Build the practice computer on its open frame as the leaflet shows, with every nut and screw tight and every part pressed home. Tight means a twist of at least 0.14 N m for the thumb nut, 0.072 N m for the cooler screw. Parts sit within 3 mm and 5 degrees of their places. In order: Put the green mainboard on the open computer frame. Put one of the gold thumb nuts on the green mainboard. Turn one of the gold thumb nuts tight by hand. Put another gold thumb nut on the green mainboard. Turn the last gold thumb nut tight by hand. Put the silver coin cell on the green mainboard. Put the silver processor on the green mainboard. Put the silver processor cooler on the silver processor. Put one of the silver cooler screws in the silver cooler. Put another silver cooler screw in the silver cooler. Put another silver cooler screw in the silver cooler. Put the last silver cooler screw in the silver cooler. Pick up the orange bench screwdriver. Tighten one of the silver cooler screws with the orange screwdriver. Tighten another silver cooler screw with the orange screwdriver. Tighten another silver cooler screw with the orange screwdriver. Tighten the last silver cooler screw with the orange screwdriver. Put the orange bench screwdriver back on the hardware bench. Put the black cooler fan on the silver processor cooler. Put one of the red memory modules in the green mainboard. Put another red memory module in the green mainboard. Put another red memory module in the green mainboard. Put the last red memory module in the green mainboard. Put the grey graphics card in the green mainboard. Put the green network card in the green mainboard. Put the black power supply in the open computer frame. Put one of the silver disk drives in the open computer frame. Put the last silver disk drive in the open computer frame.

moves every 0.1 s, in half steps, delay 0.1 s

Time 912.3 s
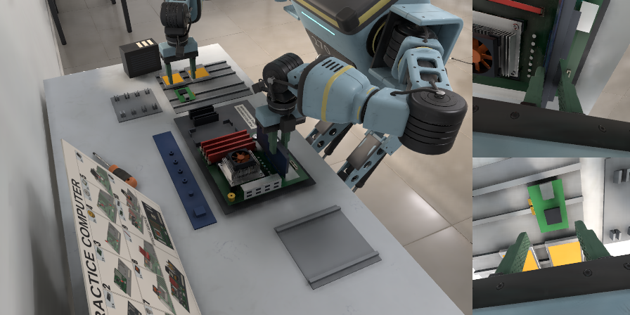C542 R448672535499600500409499459067e468620609 L518666439500600500592500539021e579609391

hold
hold
hold
hold
L501502497
L501504497
hold
L501506497
L502508499
hold
hold
L502510499
hold
hold
L502508499
L502506499
L502504499
L502500499
L502498499
L502496499
L502494499
L502492499
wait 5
L502494499500500500508
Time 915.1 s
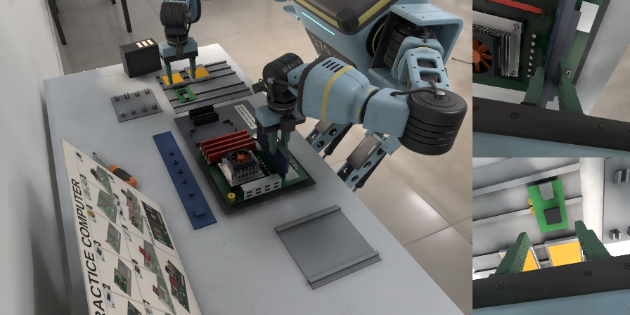C542 R447672535499600500409499459067e468620609 L518666439500600500592500539021e579609391

L502496499500500500515
L502496499500500500506
L502500499
L500504500500500500507
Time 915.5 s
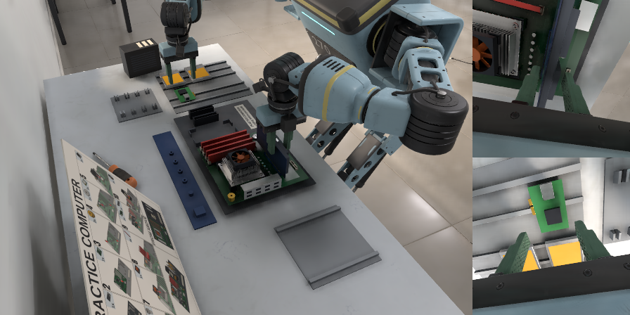C542 R448672535499600500409499459067e468620609 L519666438500600500592500539027e580609390

L500504500
hold
hold
hold
R500502500 L500496500
